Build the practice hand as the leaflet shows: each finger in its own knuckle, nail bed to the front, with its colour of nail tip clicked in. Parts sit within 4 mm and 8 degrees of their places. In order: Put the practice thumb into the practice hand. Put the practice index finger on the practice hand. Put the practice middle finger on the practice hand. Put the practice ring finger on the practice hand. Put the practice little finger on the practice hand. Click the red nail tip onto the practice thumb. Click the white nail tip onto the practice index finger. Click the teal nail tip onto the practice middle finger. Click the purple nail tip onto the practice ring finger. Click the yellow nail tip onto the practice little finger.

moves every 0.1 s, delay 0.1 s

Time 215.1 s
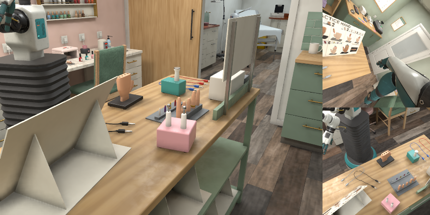C522 R363525485477595478519483403096t515488623i521606624m504606625r487607622l472604602e293486541

B505485522
B508476535
B510467547
B513460558
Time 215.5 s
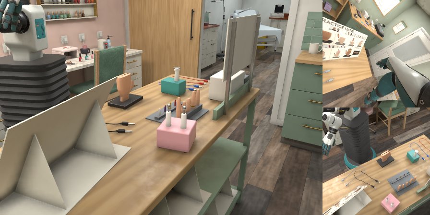C522 R373524484478595477524482405096t515488623i521606624m504606625r487607622l472604602e300486534

B515454566
B517450572
B519447578
B519446579
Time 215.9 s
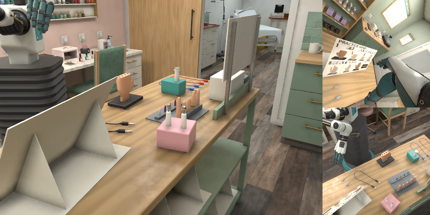C522 R407525479483595473542483411096t515488623i521606624m504606625r487607622l472604602e326486515

B519446579
B519447578
B518450574
B516454568
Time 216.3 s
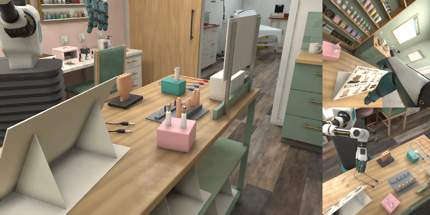C522 R450525483489595470561483423096t515488623i521606624m504606625r487607622l472604602e361486500

B514459559
B511465549
B508474537
B505482526
